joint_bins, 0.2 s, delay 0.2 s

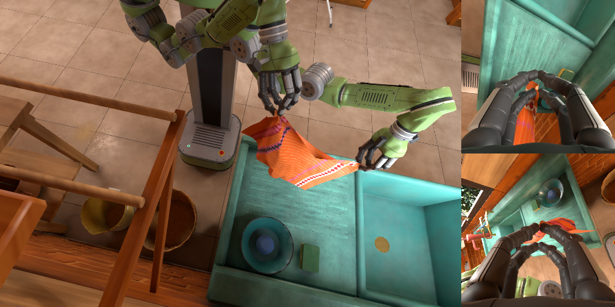R joints -61 80 48 14 117 133 -61, 444 332 501, 49 39 -78, -28 -78 -56, 0, tips 19 -4 148, 18 10 148, -18 5 147, -18 -5 147. L joints 59 60 54 10 128 157 -98, 436 673 290, 28 -3 -96, 90 36 25, 0, tips 18 5 147, 18 -6 148, -18 -8 149, -18 6 148. Torso joints 588. Camera 790 251 938, -40 -4 -91, -21 98 6

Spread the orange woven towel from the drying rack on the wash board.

124 110 127 143 124 141 171 0 128 128 128 128 128 128 128 128 128 128 128 128 131 135 117 134 132 111 119 0 128 128 128 128 128 128 128 128 128 128 128 128 128
